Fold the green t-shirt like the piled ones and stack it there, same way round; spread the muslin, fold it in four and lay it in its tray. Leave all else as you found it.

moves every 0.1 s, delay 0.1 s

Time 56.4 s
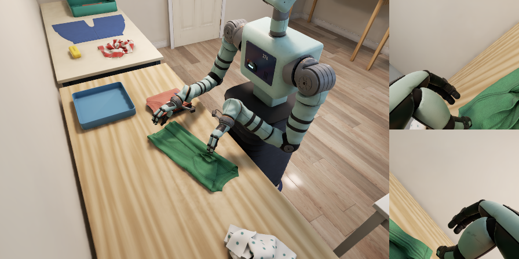C544 R461690461452574453447433448032t513517604i518561605m503562605e530687556 L520689421478589459541547578032t513483604i518439605m503438605e605691434

hold
hold
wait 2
R501498501t500499500i500501500 L500498500500501500500t500501500i500499500
R502497502501499500500 L499498501500502499500
R502497504502497499500 L497498501500504499500
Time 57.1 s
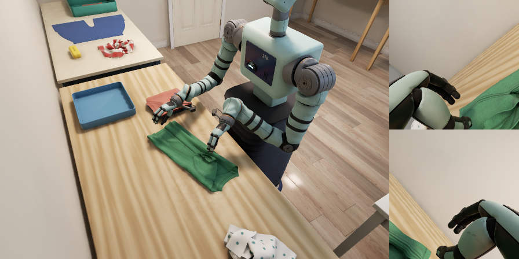C544 R461689461452574453447433448032t513517604i518562605m503562605e530687557 L520688421478589459542547578032t513483604i518438605m503438605e604691434

R502497505502496499500 L495497501500505499500
R502496506502494499500 L493496502501507499500e494499489
R502494508503492499500 L492495503501509499500e493498487
R503494510504491498500 L489494503501510498500m500499500e492497487
R503494511505490498500 L487494503502512498500
